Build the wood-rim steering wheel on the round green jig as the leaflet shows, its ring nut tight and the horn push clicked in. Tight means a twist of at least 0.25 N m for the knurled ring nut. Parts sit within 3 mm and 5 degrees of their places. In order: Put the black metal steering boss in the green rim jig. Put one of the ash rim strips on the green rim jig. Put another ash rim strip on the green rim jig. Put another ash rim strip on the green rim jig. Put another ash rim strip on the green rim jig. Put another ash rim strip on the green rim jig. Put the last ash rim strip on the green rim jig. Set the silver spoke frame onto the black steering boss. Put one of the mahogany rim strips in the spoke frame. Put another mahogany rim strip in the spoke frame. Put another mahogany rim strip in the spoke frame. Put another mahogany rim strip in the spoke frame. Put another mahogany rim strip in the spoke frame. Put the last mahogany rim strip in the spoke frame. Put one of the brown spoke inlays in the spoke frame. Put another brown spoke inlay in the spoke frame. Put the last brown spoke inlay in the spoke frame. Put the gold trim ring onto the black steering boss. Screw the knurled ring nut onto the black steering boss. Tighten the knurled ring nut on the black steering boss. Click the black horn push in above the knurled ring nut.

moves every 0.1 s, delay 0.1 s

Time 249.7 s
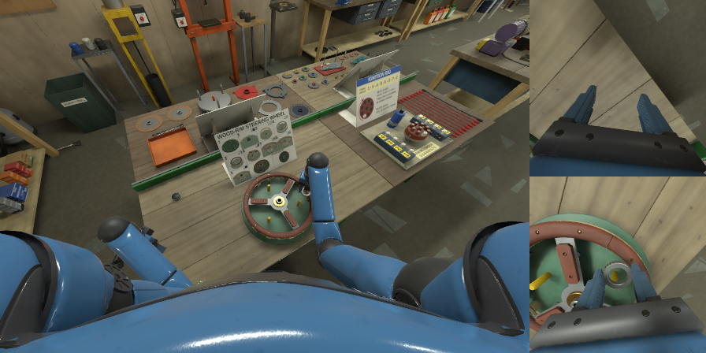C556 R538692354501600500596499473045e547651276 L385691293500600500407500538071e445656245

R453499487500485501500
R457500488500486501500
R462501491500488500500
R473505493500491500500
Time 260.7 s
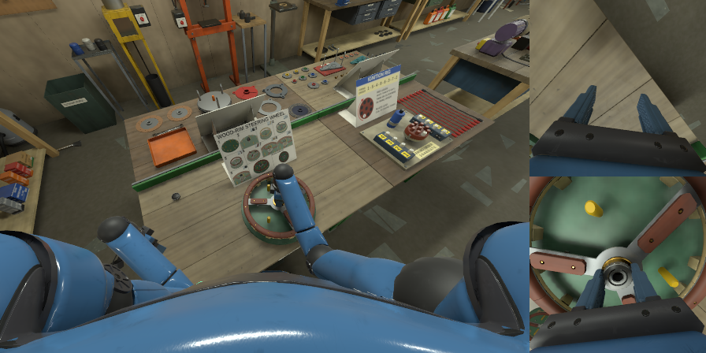C556 R514698347501600499464499407045e540652274 L385691293500600500407499538071e444656245

R497499502501554500500
R498499503501555500500
R498499503501555500500
R498499503501555500500
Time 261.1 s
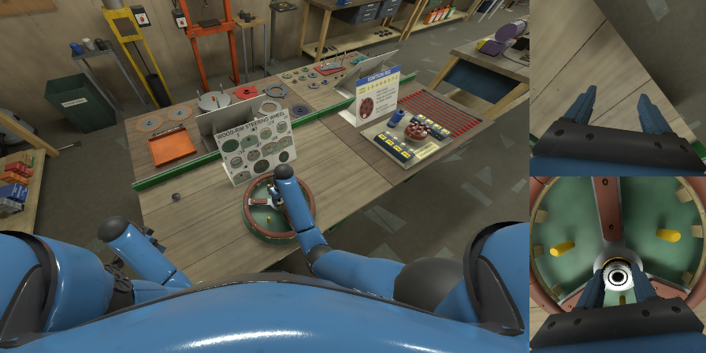C556 R513698347500600499407500464045e540652274 L385691293500600500407499538071e444656245

R499500503501554500500
R500499503501554499500
R500499503501555499500
R500499503501555499500
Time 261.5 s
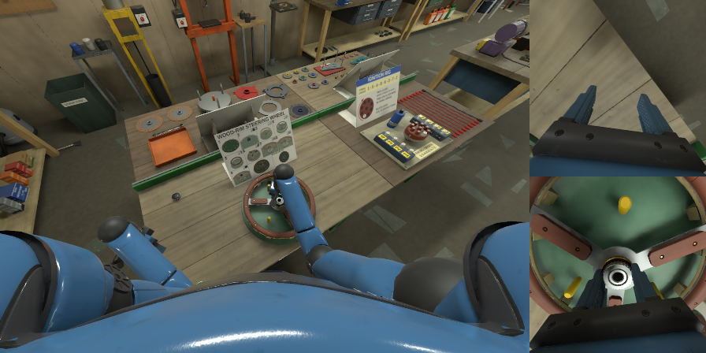C556 R514698348500600499416500554045e541652274 L385691293500600500407500538071e445656245

R500499503500555499500
R500499503500555499500
R500499502500555500500
R500499502500554500500
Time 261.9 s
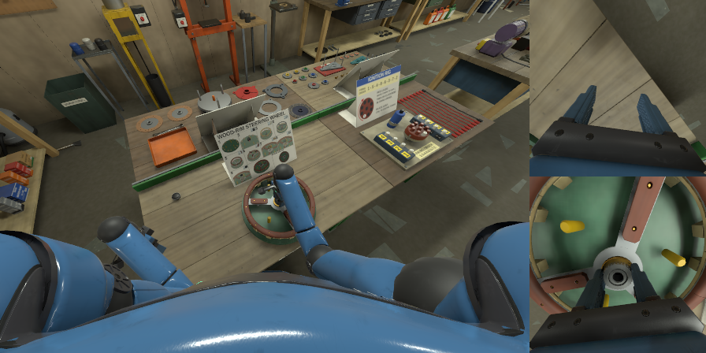C556 R513699348500600500474500596045e541652274 L385691293500600500407500538071e445656245

R500499502500555499500
R500499501500555499500
R500498501500554500500
R500498501500542500500
